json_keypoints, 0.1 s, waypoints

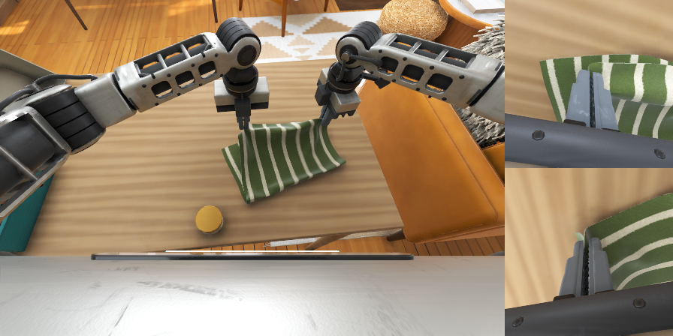R 483 -193 58, 1 -1 -100, -98 -22 -1, 3. L 453 22 79, 0 -1 -100, 9 -100 1, 2. Base. Head 0 63. Camera 103 0 520, 45 0 -89, 0 -100 0
{"right": {"points": [482.2, -192.0, 177.8, 494.8, -190.1, 57.9, 472.1, -195.2, 57.7]}, "left": {"points": [453.2, 23.0, 198.5, 454.2, 11.3, 78.6, 452.2, 32.9, 78.4]}, "base": [0.0, 0.0, 0.000], "head": [0.000, 1.100]}

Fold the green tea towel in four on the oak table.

{"right": {"points": [479.8, -191.6, 198.3, 492.6, -189.7, 78.3, 467.7, -195.4, 78.3]}, "left": {"points": [445.9, 22.7, 215.7, 447.1, 12.1, 95.8, 444.7, 32.0, 95.7]}, "head": [0.002, 1.099]}
